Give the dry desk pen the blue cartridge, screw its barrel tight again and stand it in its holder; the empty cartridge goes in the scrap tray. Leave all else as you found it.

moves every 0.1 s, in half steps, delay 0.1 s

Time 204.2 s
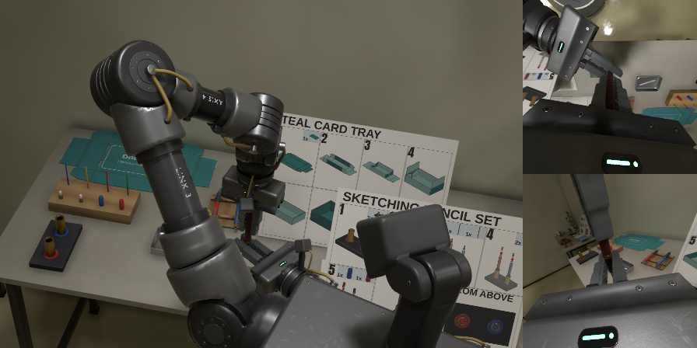C540 R508756501428500570570501572010e620771439 L513745497500600500415500552013e463645471

L500500498500588500500
L500500498500588500500
L500500500498588500500
L500500500498588500500
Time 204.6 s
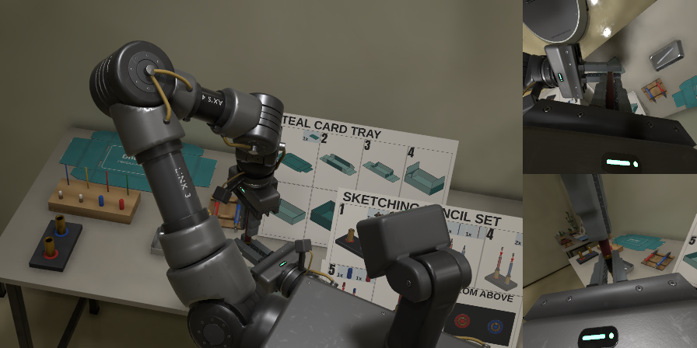C540 R508756501428500570570501572010e620771439 L513745497500600500466500594013e463645472

L500500500498588500500
L500500500500588500500
L500500498500588500497
L500500500500588500497
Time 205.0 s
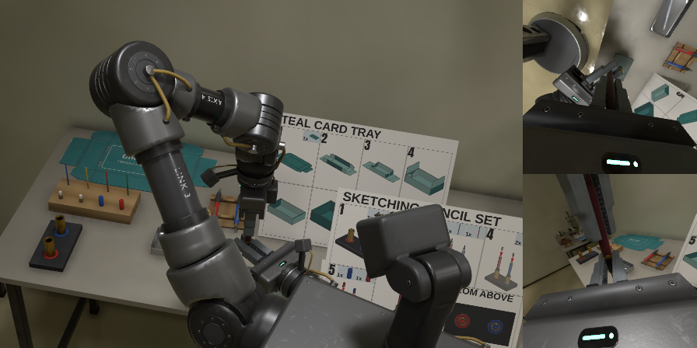C540 R508756501428500570570501572010e620771439 L513745497500600500517500598013e463646472

L498500500498588500500
L498500500498588500500
L500500500498588500497
L500500500500588500500
